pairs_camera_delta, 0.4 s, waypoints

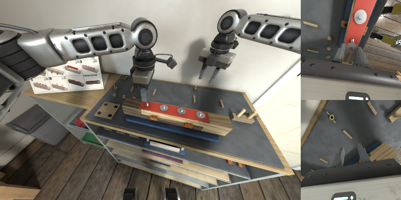R 259 -100 465, 0 71 71, 67 52 -53, 38. L -19 -20 401, 0 70 71, -20 70 -69, 33. Base. Head 0 45. Camera 420, 0 -71 -71

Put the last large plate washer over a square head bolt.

R: position x=+0 y=+0 z=+0 | L: position x=+7 y=+18 z=+9 rotation rx=-0.5 ry=+2.8 rz=+2.1 grip=-33 | base forward=+0 left=+0 turn_left=+0.0
